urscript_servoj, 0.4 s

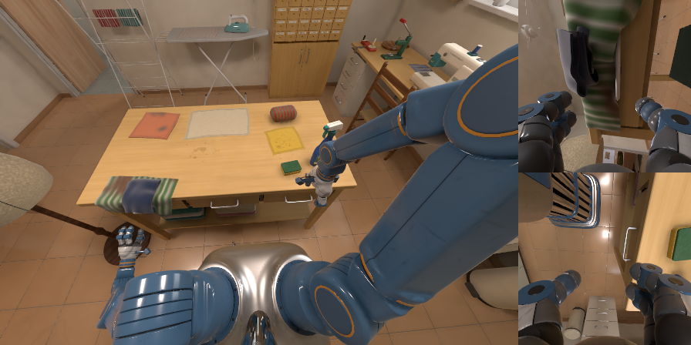R joints -20 17 -30 136 -25 28 13, 328 -231 1052, 0 0 -100, 100 0 0, 56, tips 0 -40 116, 15 39 118, -15 39 118. L joints 97 118 74 26 20 79 -146, 317 574 770, 98 0 18, 18 0 -98, 75, tips 0 50 116, 15 -48 117, -15 -48 117. Torso joints 292. Camera 50 -5 1614, 56 -4 -83, -7 -100 0
servoj([-0.3510, 0.2938, -0.5259, 2.3778, -0.4301, 0.4913, 0.2240]) # right
rq_move(130) # right
set_thumb([0.000, -0.040, 0.116]) # right
set_index([0.015, 0.039, 0.118]) # right
set_middle([-0.015, 0.039, 0.118]) # right
servoj([1.6849, 2.0592, 1.2879, 0.4619, 0.3489, 1.3706, -2.5518]) # left
rq_move(88) # left
set_thumb([0.000, 0.050, 0.116]) # left
set_index([0.015, -0.048, 0.117]) # left
set_middle([-0.015, -0.048, 0.117]) # left
set_torso([0.292])

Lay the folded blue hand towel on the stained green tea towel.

servoj([-0.3523, 0.2914, -0.5273, 2.3805, -0.4323, 0.4905, 0.2256]) # right
set_index([0.015, 0.039, 0.117]) # right
servoj([1.8258, 2.0016, 1.2438, 0.7328, 0.3223, 1.1951, -2.5601]) # left
rq_move(129) # left
set_thumb([0.000, 0.039, 0.116]) # left
set_index([0.015, -0.038, 0.117]) # left
set_middle([-0.015, -0.038, 0.117]) # left
